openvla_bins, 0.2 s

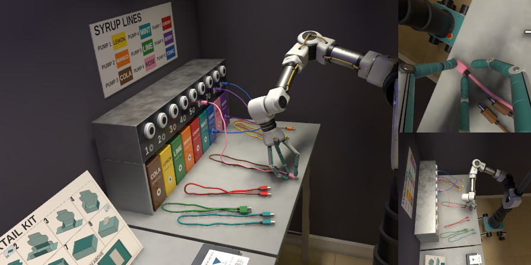R 352 164 1481, 42 88 20, -77 23 59, 29, tips 0 -22 199, 18 10 200, -18 11 199. Base. Camera 1681, -10 -91 -41

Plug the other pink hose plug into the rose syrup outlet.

130 129 128 121 134 117 33 128 127 128 125 126 128 131 127 128 128 128 128
